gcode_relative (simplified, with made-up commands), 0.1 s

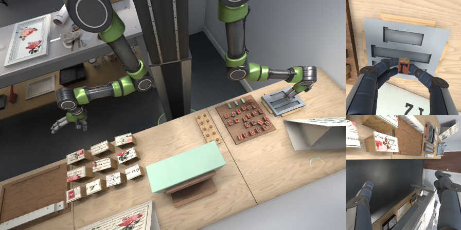R 218 -594 1083, 26 -72 -65, 22 -61 76, 126, tips 0 -75 146, 12 74 147, -12 74 147. L 174 702 928, 0 -5 -100, -23 97 -5, 18, tips 0 18 145, 12 -17 146, -12 -17 146. Base. Camera 611 -22 1799, -46 -2 -89, 15 98 -10

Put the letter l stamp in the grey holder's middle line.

T2 G91 G1 X-2.5 Y6.4 Z-4.6 A0.1 B0.0 C-0.3 S3.2
